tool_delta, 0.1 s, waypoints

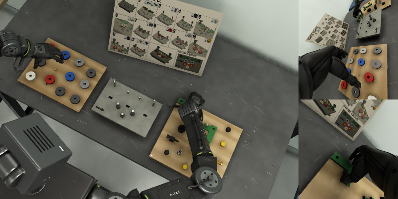R 274 1388 513, 0 100 0, 46 0 89, 21, tips 14 16 90, 14 62 91, 5 37 62, -8 34 55, -18 33 50. L -282 1252 614, 0 100 0, -95 0 -30, 81, tips 13 10 103, 18 -89 104, 3 -90 105, -11 -90 102, -24 -88 86. Base. Camera 1396, 7 93 36, 100 -8 0

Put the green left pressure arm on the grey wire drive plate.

R499501513500500500501t500500500i500500500m500500499r500500499l500500500 L500500500t500500500i500500500m500500500l500500500 B500500500
